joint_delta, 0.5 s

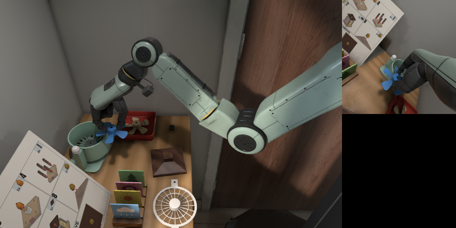R joints 22 26 100 21 -93 -27, 675 -148 892, 3 1 -100, 98 21 3, 12, tips 20 33 149, 21 76 150, 8 53 81, -13 50 72. Torso joints 581. Base. Camera 468 411 1426, 3 -76 -65, -100 -4 0

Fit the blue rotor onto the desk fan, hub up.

R513596327590507329488t501505499i501494499m500500500r500500499 B500500500
